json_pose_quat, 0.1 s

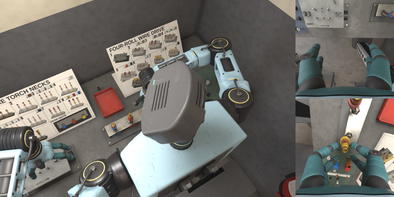R 358 -73 146, 0 0 -100, 98 22 0, 27, tips 19 -21 131, 19 22 131, -19 21 131, -19 -21 131. L 244 374 333, 0 0 -100, 0 -100 0, 112, tips 19 66 131, 19 -66 131, -19 -66 131, -19 66 131. Base. Camera -88 165 1079, 45 -23 -86, -49 -87 -2
{"right": {"position": [0.358, -0.073, 0.146], "rotation": [0.000, 0.625, 0.781, 0.000], "gripper": 0.027, "thumb": [0.019, -0.021, 0.131], "index": [0.019, 0.022, 0.131], "middle": [-0.019, 0.021, 0.131], "ring": [-0.019, -0.021, 0.131]}, "left": {"position": [0.244, 0.374, 0.333], "rotation": [0.001, 1.000, 0.000, -0.001], "gripper": 0.112, "thumb": [0.019, 0.066, 0.131], "index": [0.019, -0.066, 0.131], "middle": [-0.019, -0.066, 0.131], "ring": [-0.019, 0.066, 0.131]}, "base": [0.000, 0.000, 0.000]}

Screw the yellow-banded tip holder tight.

{"right": {"position": [0.367, -0.070, 0.145], "rotation": [0.000, 0.413, 0.911, 0.000]}}
